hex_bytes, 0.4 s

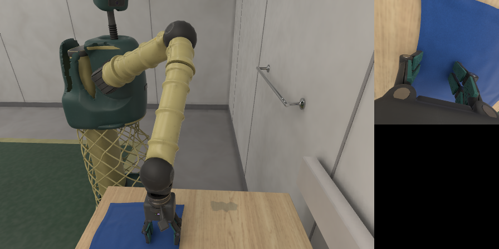R -82 615 465, 0 100 0, -100 0 7, 71. Camera 1537, -1 46 89, 100 2 0

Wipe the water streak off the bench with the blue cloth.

7FB80884E8008008005EA
